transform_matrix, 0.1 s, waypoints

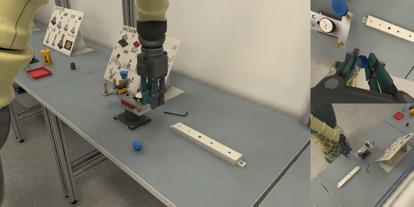R 571 -273 184, 0 -1 -100, -26 -97 1, 28. Camera -61 -647 576, 76 44 -48, 50 -87 -1
matrix: 0.967 -0.256 -0.002 0.571 -0.256 -0.967 -0.010 -0.273 0.000 0.010 -1.000 0.184; gripper: 0.028

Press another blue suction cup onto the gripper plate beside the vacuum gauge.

matrix: 0.967 -0.255 -0.001 0.594 -0.255 -0.967 0.001 -0.214 -0.001 -0.001 -1.000 0.196; gripper: 0.000
